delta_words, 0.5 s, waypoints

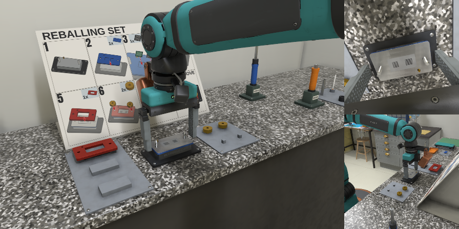R -12 285 525, 0 100 0, -87 0 -49, 104. Camera 1228, -1 40 92, 100 3 0

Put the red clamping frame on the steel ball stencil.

R left 19 up 33 near 2
